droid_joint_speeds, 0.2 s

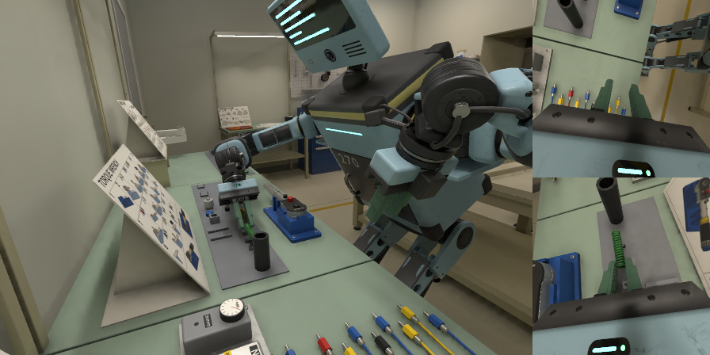R joints 101 36 -78 109 -89 52 -25, 477 4 46, 0 71 -71, 100 0 0, 16. L joints 114 97 -65 135 124 -83 -49, 315 319 174, 0 -46 -89, -100 0 0, 30. Torso joints 330. Base. Camera 631 651 368, -31 -91 -28, -94 34 -6

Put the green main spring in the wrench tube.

[0.06, 0.14, 0.08, 0.15, 0.10, 0.08, 0.02, 1.00, 0.00, 0.00, 0.00, 0.00, 0.00, 0.00, 0.00, 0.73, 0.000, 0.000, 0.000, 0.00]
